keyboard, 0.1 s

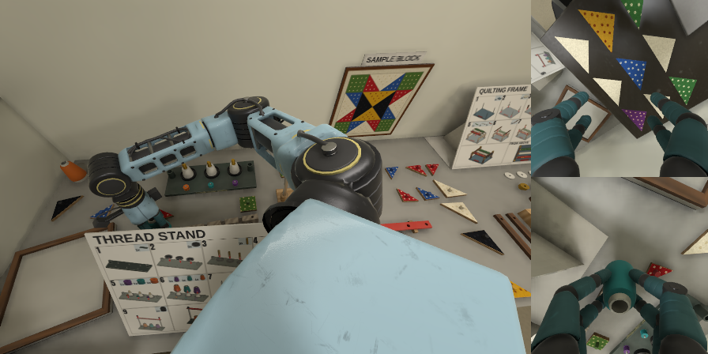R -305 539 253, 0 100 0, -65 0 76, 21, tips 19 -18 130, 19 20 130, -19 18 131, -19 -20 131. L -481 323 -189, 0 100 0, -55 0 -83, 80, tips 18 48 131, 19 -48 131, -19 -49 131, -19 48 131. Base. Head -64 52. Camera 635, 0 79 61, 100 0 0

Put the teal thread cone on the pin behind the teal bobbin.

R> d3 r10 w8 x15
